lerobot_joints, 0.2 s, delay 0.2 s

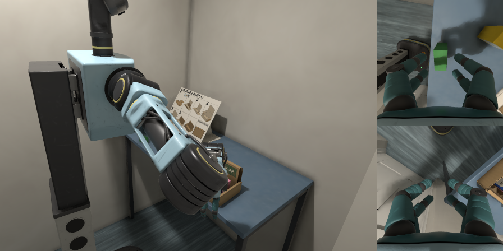R joints -22 76 -15 133 49 -73 3, 289 -317 896, 5 -5 -100, 70 71 0, 28, tips 19 -22 131, 19 22 131, -19 22 131, -19 -22 131. L joints 74 85 -107 105 82 -63 -144, 347 422 895, -9 -2 -100, 97 24 -9, 50, tips 19 33 131, 19 -33 131, -19 -33 131, -19 34 131. Torso joints 811. Base. Camera -121 -760 1457, 51 76 -39, 84 -54 6
{"right_j1.pos": -22.3, "right_j2.pos": 76.5, "right_j3.pos": -15.5, "right_j4.pos": 132.7, "right_j5.pos": 49.2, "right_j6.pos": -73.1, "right_j7.pos": 3.4, "right_grip.pos": 25, "right_thumb_x.pos": 18.7, "right_thumb_y.pos": -22.1, "right_thumb_z.pos": 131.1, "right_index_x.pos": 18.6, "right_index_y.pos": 21.9, "right_index_z.pos": 131.1, "right_middle_x.pos": -18.6, "right_middle_y.pos": 22.2, "right_middle_z.pos": 131.1, "right_ring_x.pos": -18.6, "right_ring_y.pos": -22.0, "right_ring_z.pos": 130.9, "left_j1.pos": 74.2, "left_j2.pos": 84.6, "left_j3.pos": -107.1, "left_j4.pos": 105.2, "left_j5.pos": 82.5, "left_j6.pos": -62.9, "left_j7.pos": -144.1, "left_grip.pos": 45, "left_thumb_x.pos": 18.7, "left_thumb_y.pos": 33.5, "left_thumb_z.pos": 130.6, "left_index_x.pos": 18.6, "left_index_y.pos": -33.0, "left_index_z.pos": 130.9, "left_middle_x.pos": -18.6, "left_middle_y.pos": -33.0, "left_middle_z.pos": 130.6, "left_ring_x.pos": -18.6, "left_ring_y.pos": 33.6, "left_ring_z.pos": 130.8, "t1.pos": 810.7, "forward.pos": 0.0, "left.pos": 0.0, "turn_left.pos": 0.0}

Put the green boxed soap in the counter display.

{"right_j1.pos": -22.4, "right_j2.pos": 76.6, "right_j3.pos": -15.4, "right_j4.pos": 132.7, "right_j5.pos": 49.2, "right_j6.pos": -73.0, "right_j7.pos": 3.5, "right_grip.pos": 25, "right_thumb_x.pos": 18.7, "right_thumb_y.pos": -21.7, "right_thumb_z.pos": 131.7, "right_index_x.pos": 18.6, "right_index_y.pos": 22.0, "right_index_z.pos": 131.5, "right_middle_x.pos": -18.6, "right_middle_y.pos": 21.9, "right_middle_z.pos": 131.6, "right_ring_x.pos": -18.6, "right_ring_y.pos": -21.5, "right_ring_z.pos": 131.3, "left_j1.pos": 71.1, "left_j2.pos": 81.4, "left_j3.pos": -108.4, "left_j4.pos": 101.8, "left_j5.pos": 81.7, "left_j6.pos": -58.4, "left_j7.pos": -143.6, "left_grip.pos": 35, "left_thumb_x.pos": 18.7, "left_thumb_y.pos": 29.0, "left_thumb_z.pos": 130.6, "left_index_x.pos": 18.6, "left_index_y.pos": -26.2, "left_index_z.pos": 131.0, "left_middle_x.pos": -18.6, "left_middle_y.pos": -26.8, "left_middle_z.pos": 130.7, "left_ring_x.pos": -18.6, "left_ring_y.pos": 27.5, "left_ring_z.pos": 130.9, "t1.pos": 810.7, "forward.pos": -0.1, "left.pos": -0.1, "turn_left.pos": 0.0}
